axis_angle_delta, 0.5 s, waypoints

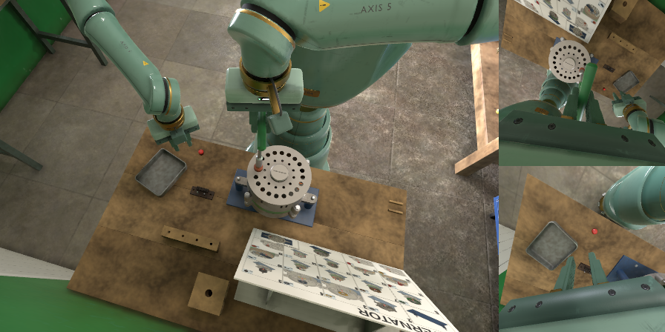R 366 -298 891, 0 0 -100, -65 76 0, 26. L 401 -74 1138, 0 1 -100, 25 -97 -1, 14. Base. Camera 675 -20 1574, -40 -11 -91, -28 96 0

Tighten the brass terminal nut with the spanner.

right position: 0.0 0.0 0.0
left position: 0.1 -0.1 -0.7; rotation: -0.05 0.04 -1.00 0.5; gripper: 0.0
base: 0.0 0.0 0.0
